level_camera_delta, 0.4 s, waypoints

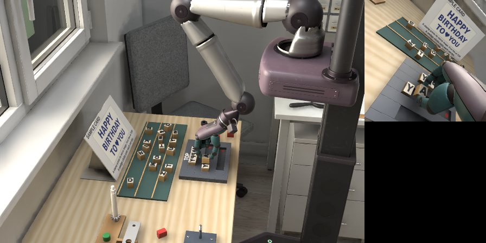R 82 936 1341, 0 100 0, -99 0 15, 11, tips 15 29 124, 15 65 125, 7 45 63, -10 43 56, -22 42 51. Base. Camera 986, 0 51 86, 100 0 0

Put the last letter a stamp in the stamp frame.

R501511500500500499489t501513496i502487496m500500500r500500500l501499501 B500500500
